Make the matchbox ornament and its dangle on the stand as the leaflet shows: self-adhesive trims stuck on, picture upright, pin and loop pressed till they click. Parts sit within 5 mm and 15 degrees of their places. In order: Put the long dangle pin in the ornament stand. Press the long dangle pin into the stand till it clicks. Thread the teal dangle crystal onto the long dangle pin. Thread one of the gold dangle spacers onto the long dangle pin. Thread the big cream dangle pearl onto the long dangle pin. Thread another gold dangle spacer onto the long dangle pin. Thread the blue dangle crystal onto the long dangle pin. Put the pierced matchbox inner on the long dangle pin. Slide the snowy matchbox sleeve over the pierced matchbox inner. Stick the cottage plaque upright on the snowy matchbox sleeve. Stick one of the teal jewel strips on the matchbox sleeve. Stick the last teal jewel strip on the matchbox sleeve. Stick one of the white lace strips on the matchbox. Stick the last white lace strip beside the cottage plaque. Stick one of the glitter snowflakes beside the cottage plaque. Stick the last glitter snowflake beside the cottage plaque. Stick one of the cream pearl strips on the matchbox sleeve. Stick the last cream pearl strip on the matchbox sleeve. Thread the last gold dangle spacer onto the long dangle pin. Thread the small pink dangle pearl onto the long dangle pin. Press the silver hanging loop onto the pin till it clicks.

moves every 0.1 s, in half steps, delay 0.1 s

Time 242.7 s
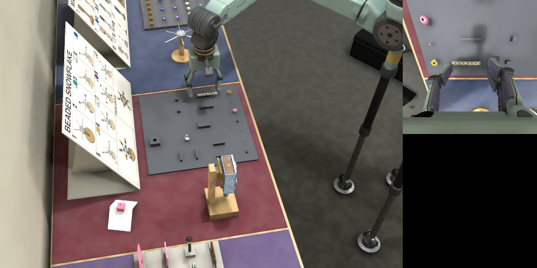C549 R500768527500600500401500483074e565707591

R502506501
hold
hold
hold
R500500500500500500486
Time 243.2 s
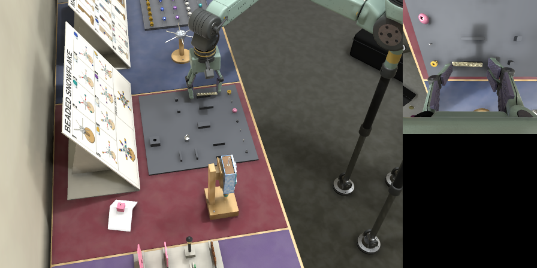C549 R500769528500600500401500483074e565708591

hold
hold
hold
hold
hold
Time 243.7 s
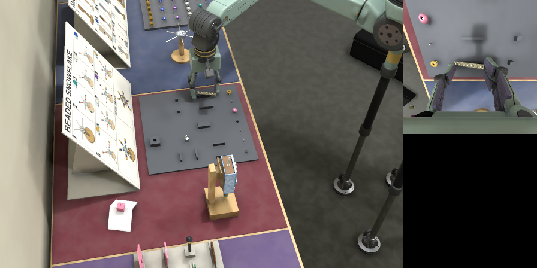C549 R500769528500600500401500483060e565708591

hold
hold
R500500500500500500514
hold
hold
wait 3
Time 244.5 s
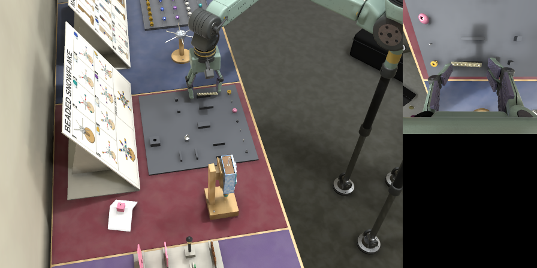C549 R500769528500600500401500483074e565708591

R500498500
R500492500
R500486500
R500484500
R500488500
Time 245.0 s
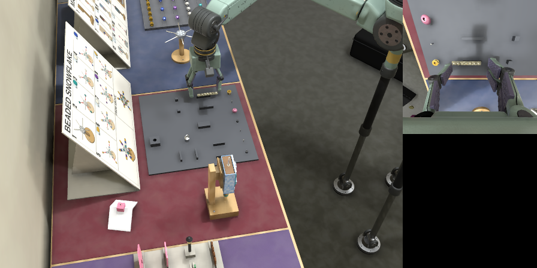C549 R500767528500600500401500483074e565707591

hold
hold
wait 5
R500506500
R500512500
R500514500
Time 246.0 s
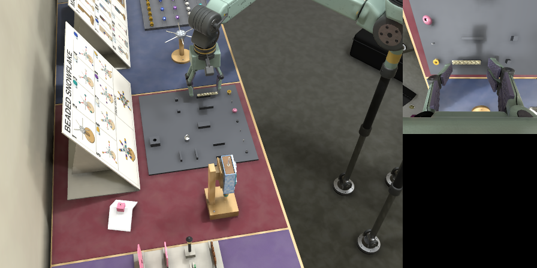C549 R500768528500600500401500483074e565707591

R500512500
R500508500
R501506498
hold
hold
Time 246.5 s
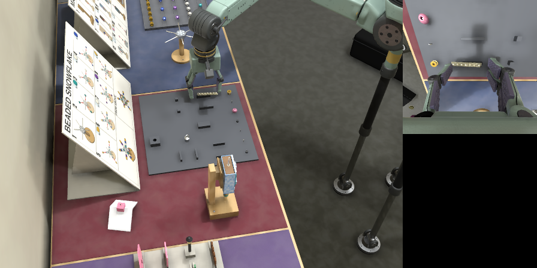C549 R501770527500600500401500483074e565708591

hold
R500500500500500500486
hold
hold
hold
hold
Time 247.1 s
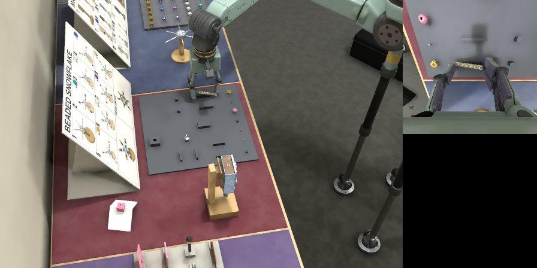C549 R501770527500600500401500483060e565708591

hold
hold
hold
R500500500500500500514
hold
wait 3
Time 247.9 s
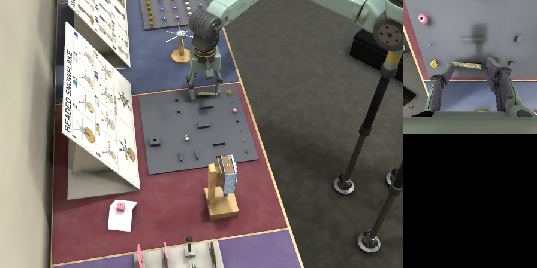C549 R501770527500600500401500483074e565708591

hold
R500496500
R500492500
R500486500
R500486500
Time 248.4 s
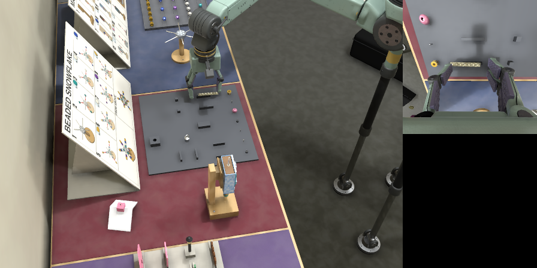C549 R501769527500600500401500483074e565707591

R499488502
hold
hold
hold
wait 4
R498506499
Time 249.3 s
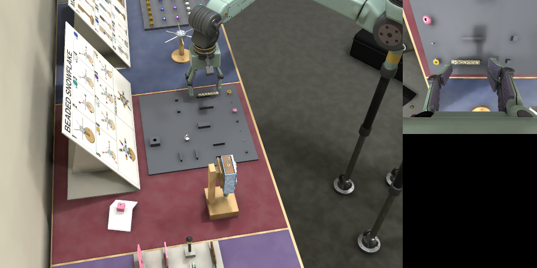C549 R500767528500600500401500483074e565706591

R498512499
R500514500
R500512500
R500508500
hold
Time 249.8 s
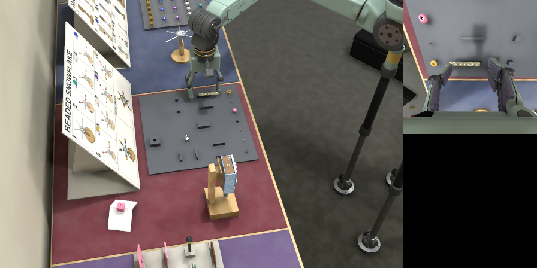C549 R500769528500600500401500483074e565708591

R501502498
hold
hold
R500500500500500500486
hold
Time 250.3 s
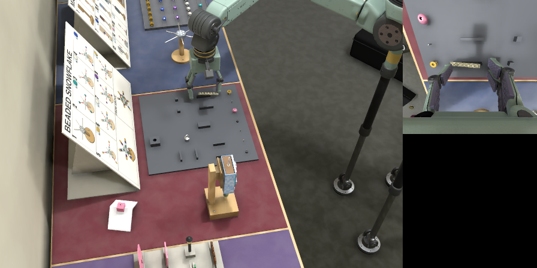C549 R500770527500600500401500483074e565708591

hold
hold
hold
hold
hold
hold
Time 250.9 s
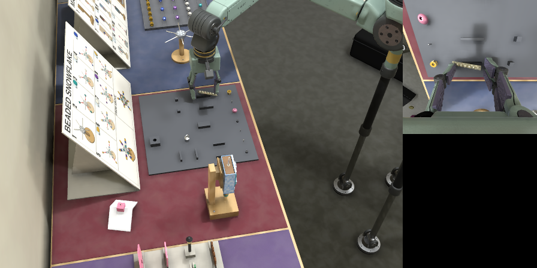C549 R500770527500600500401500483060e565708591

R500498500
R500496500
R500494500
R500492500
R502488501
R506486502500500500516
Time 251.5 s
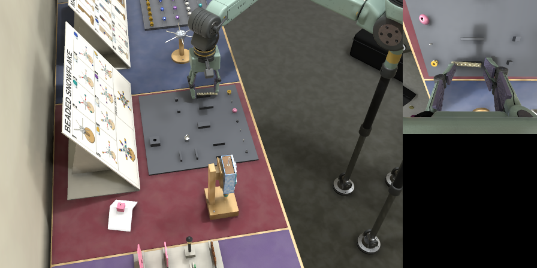C549 R500768527500600500401500483060e565707591

R507486503
R506488502
R504492501
hold
hold
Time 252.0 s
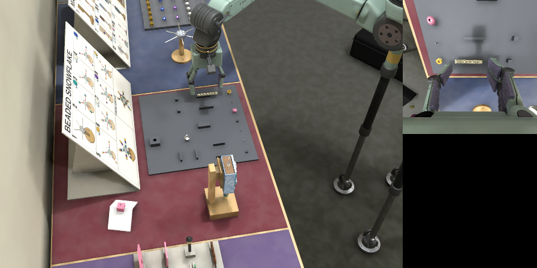C549 R502765528500600500401500483076e566705591

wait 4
R500506500500500500496
R502512501
R503518499500502500500
R502518501
R500514500
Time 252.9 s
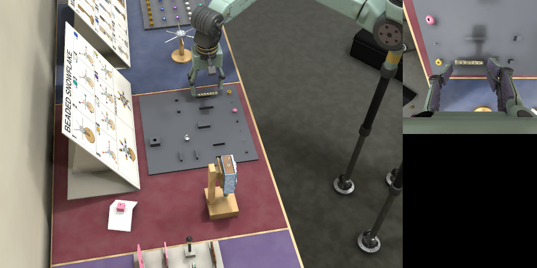C549 R502768528500600500401500484072e566707592

R500508500
hold
hold
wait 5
R500498500
hold
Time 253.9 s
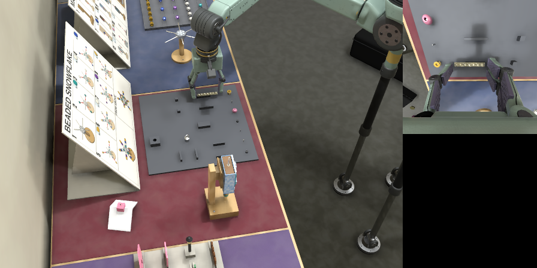C549 R502769528500600500401500484072e566707592

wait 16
R500502500
R500502500500500500488
hold
hold
hold
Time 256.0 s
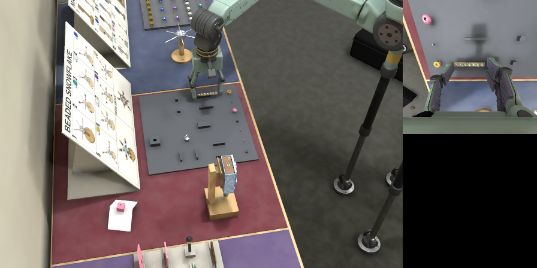C549 R502769528500600500401500484064e566707592

hold
hold
R500490500500500500496
R502476501501502503500
R508456501507508509500
R517440500511514515500
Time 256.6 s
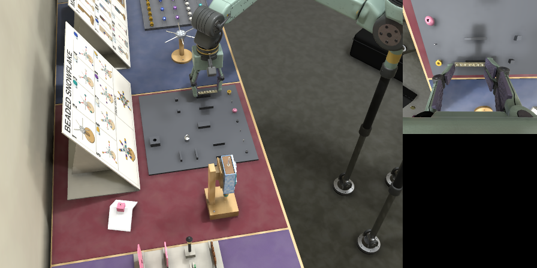C549 R503765528497600502401497486063e567704592

R520430499514518520500
R522426500517520523500
R522428500517520523500
R522432500517520522500
R520434499516518521500
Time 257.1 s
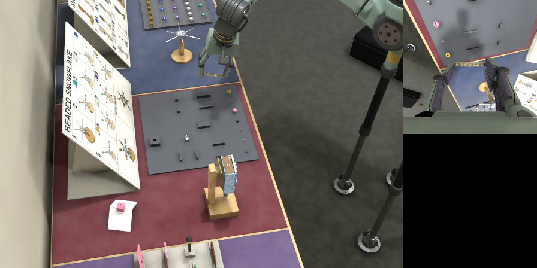C549 R508746528479596518402478502063e572688592

R518440498514518518500e505466487
R513454499511514515500e497492490
R508472501507508509500e494504493
R504488500505504504500e497502497
hold
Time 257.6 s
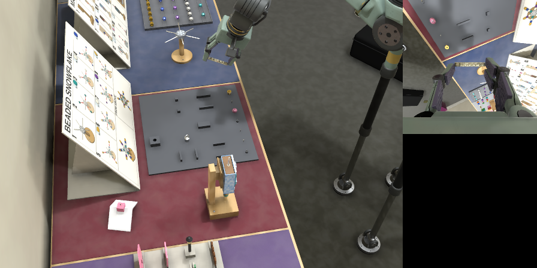C549 R511736528470591528406466509063e572684590

R500500500
hold
hold
B500501500
B499504500
B499507500
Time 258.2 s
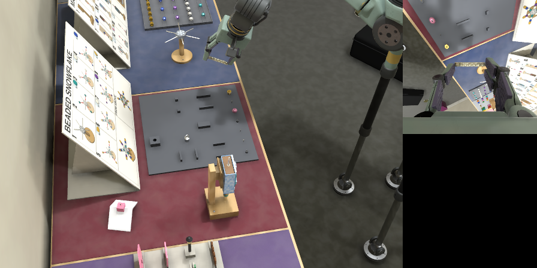C549 R511736527470591529406466509063e573684589

B499509500
B499512500
B498514500
B498517500
B497519500
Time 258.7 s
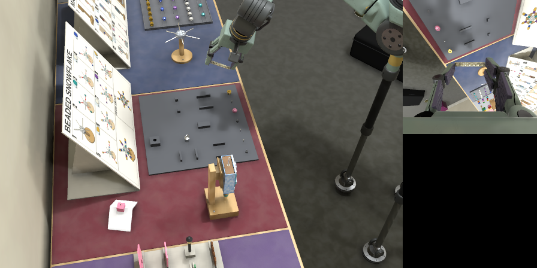C549 R514736521470591529406466509063e574684583

B497522500
B497525500
B497527500
B496529500
B496531500
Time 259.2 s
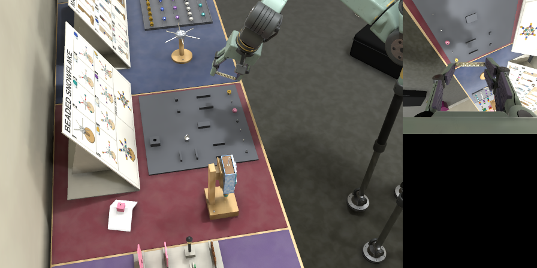C549 R517736508470591529406466509063e578684570

B495533500
B495535501
B495536501
B495538500
B495540500
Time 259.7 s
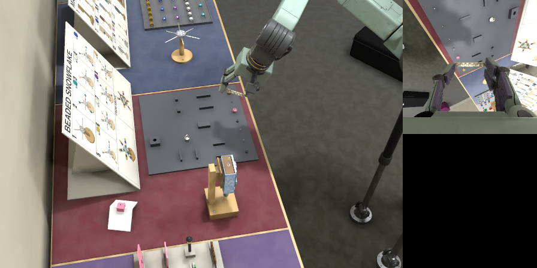C549 R523736490470591529406466509063e584684552

B495542500
B495542500
B494543500
B494545500
B494546500
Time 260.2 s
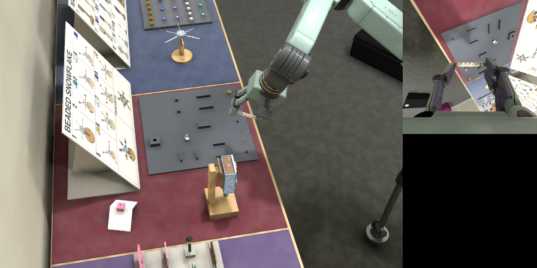C549 R530736469470591529406466509063e591684531

B494547500
B494547500
B493547500
B493547501
B494548501
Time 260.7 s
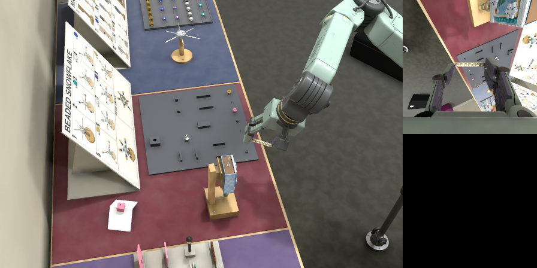C549 R538736445470591529406466509063e599684507

B494548500
B494548500
B494547500
B494546500
B494546500
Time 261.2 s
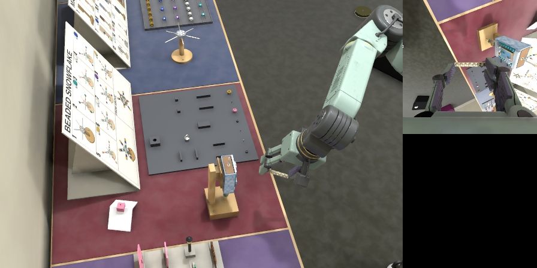C549 R545736421470591529406466509063e606684483

B494546500
B494544500
B494543500
B494541501
B495541501
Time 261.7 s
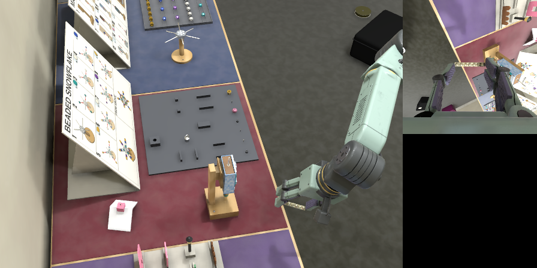C549 R552736399470591529406466509063e613684461

B495540500
B495537500
B495534500
B496532500
B496532500
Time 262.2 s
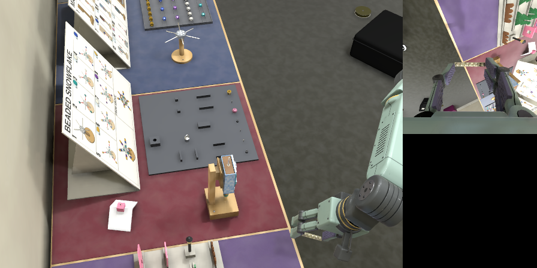C549 R558736380470591529406466509063e619684442

B496530500
B496527500
B497524500
B497522500
B498520500
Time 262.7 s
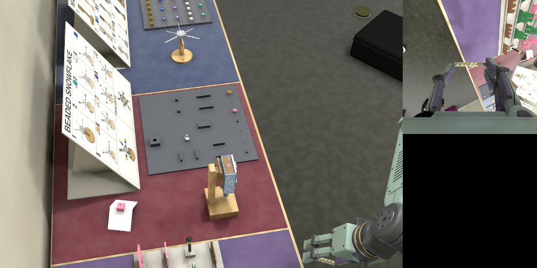C549 R563736366470591529406466509063e623684429

B498517500
B498515500
B498512500
B499509500
B499506500
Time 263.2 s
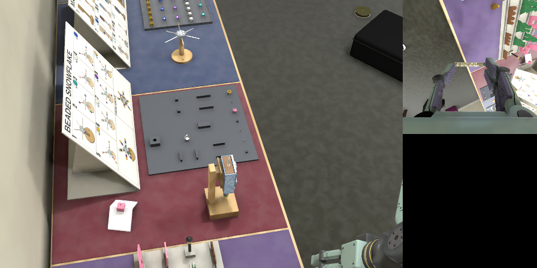C549 R565736359470591529406466509063e626684422

B499504500
hold
hold
hold
R493500506503504503500
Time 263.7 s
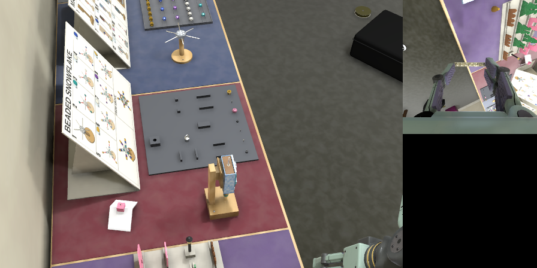C549 R565736359470591529406466509063e626684421

R488498515507508509500
R478500524511512517500
R470504534517516523500
R466506539519520524500
R466504539520522527500
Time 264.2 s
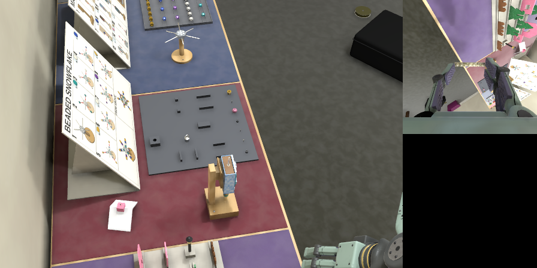C549 R559737366461582543414451515063e626681419

R464504538520520527500
R464506540520520527500
R464506540518520526500
R464506540518520526500
R464506540520520527500
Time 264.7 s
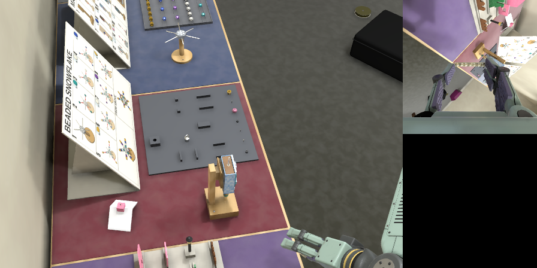C549 R550738376454562564432430520063e623680413

R464508538520520527500
R462508537520522527500
R462508539520522527500
R462506539520520527500
R461508541520520527500
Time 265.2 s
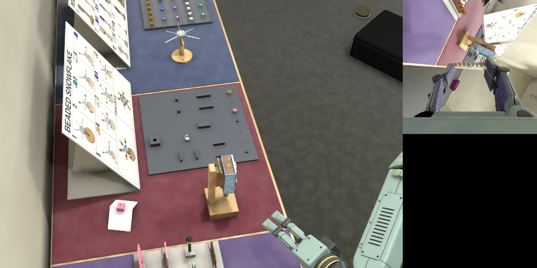C549 R539740386456538582455412517063e616685405

R461508541518520526500
R461510541518520526500
R459508540520520527500
R459510540520520527500
R459510540520520527500
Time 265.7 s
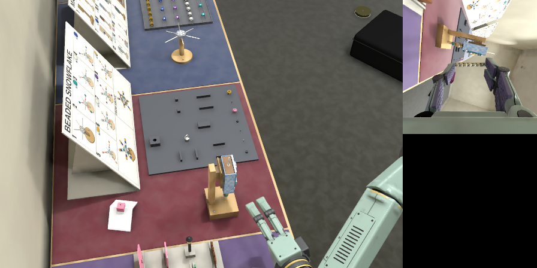C549 R529742397467514593480402508063e609695396

R458510542519520524500
R462508539517518523500
R466508539516516521500
R475506533511510515500
R483504528505504508500
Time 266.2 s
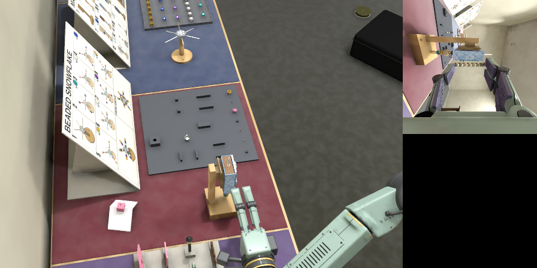C549 R520744407482495598500400495063e604710386

R491502522503502503500
R497502514
hold
R499500502
hold
hold
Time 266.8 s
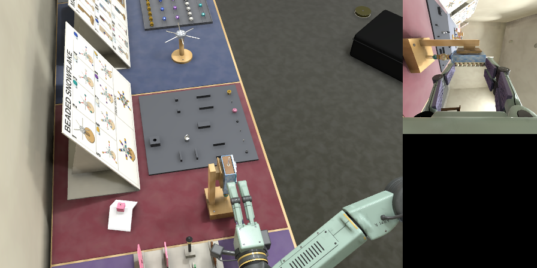C549 R518744410483493598501400493063e604711386

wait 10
R500498500
hold
hold
hold
R500500506
R498498512
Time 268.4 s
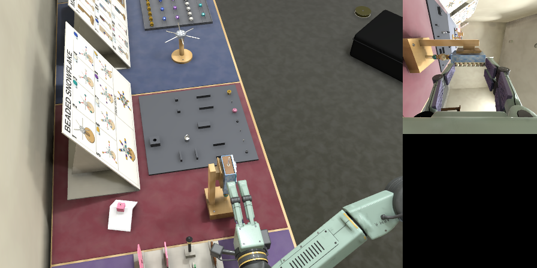C549 R518744411483493598501400493063e604711386

R495496518502500501500
R497496520
R498498516
R498498512
R496498509496500499500
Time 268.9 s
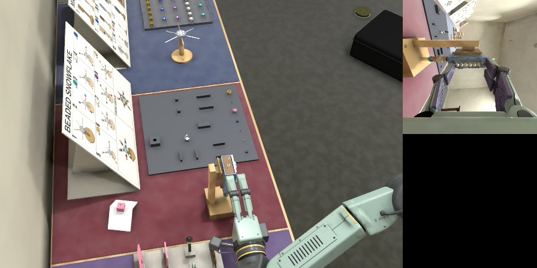C549 R518743415483492598501400493063e604711388

R498498510494500500500
R498496510492500499500
R499496508492500499500
R499498508492500499500
R499498508494500500500
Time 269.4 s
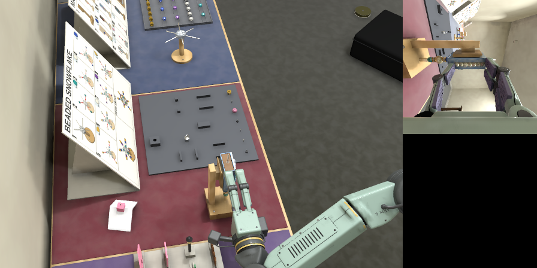C549 R517742417483499599500400499063e605709390

R498496510494500500500
R497496507494500498500
R500498506494500498500
R500500504
hold
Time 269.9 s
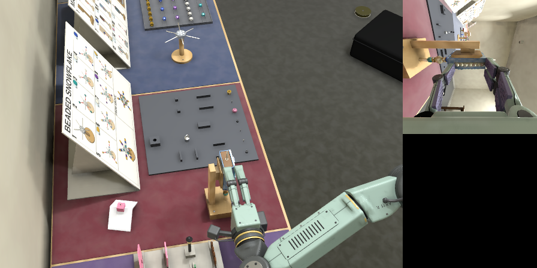C549 R517742419483504598499400504063e605707392

hold
hold
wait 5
R501502498
R499502497
R499504497
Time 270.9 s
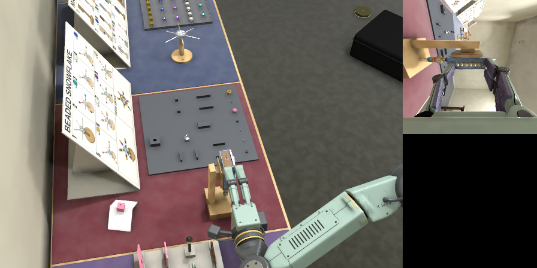C549 R517742419483504598499400504063e605707391

R498504499
hold
hold
R500502500
hold
R500500500
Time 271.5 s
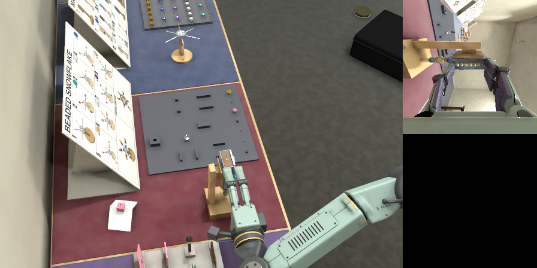C549 R517742419483504598499400504063e605708391

hold
hold
hold
hold
R499500502498500499500
R499498504496500500500
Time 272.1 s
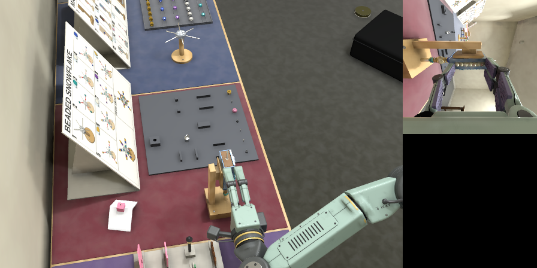C549 R517742419483504598499400504063e605708391

R500498506496500500500
R500498504496500499500
R499500504
R499500502
hold
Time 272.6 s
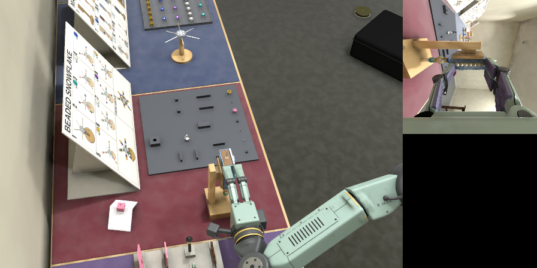C549 R516742420483507598499400507063e605707392

hold
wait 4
R499500502498500499500
hold
R499500504497500501500
R499500504497500501500
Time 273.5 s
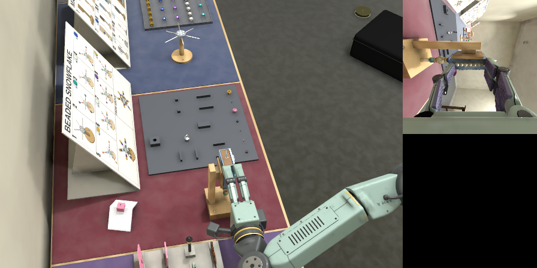C549 R516742420483508598498400508063e606707392

hold
hold
hold
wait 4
R501500503498500499500
hold
